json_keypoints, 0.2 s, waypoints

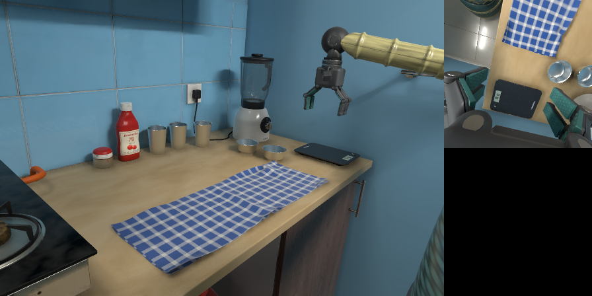R 620 -638 1030, 0 0 -100, 100 -1 0, 110. Camera 177 389 1233, 63 -71 -32, -74 -67 5
{"arm": {"points": [620.7, -638.1, 1149.6, 555.5, -637.0, 1029.8, 685.2, -638.4, 1029.4]}}

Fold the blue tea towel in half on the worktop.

{"done": true}
